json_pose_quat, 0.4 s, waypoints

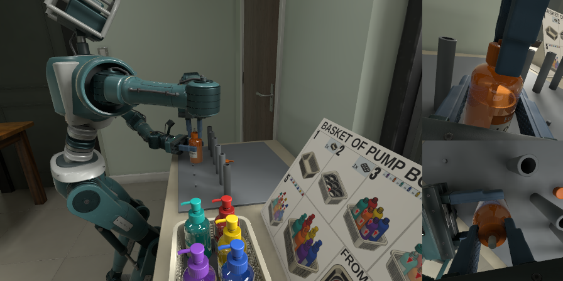R 335 -221 944, 0 0 -100, 61 -79 0, 31. L 340 -227 895, 52 -86 0, -86 -52 0, 53. Base. Camera -114 -1010 1241, 52 78 -34, 82 -57 -4
{"right": {"position": [0.335, -0.221, 0.944], "rotation": [0.000, -0.946, -0.323, 0.002], "gripper": 0.031}, "left": {"position": [0.340, -0.227, 0.895], "rotation": [0.348, 0.616, -0.348, 0.615], "gripper": 0.053}, "base": [0.000, 0.000, 0.000]}

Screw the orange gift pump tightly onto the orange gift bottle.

{"right": {"position": [0.336, -0.220, 0.943], "rotation": [0.002, -1.000, 0.010, -0.001], "gripper": 0.000}, "left": {"position": [0.339, -0.227, 0.895], "rotation": [0.347, 0.615, -0.349, 0.616], "gripper": 0.044}}
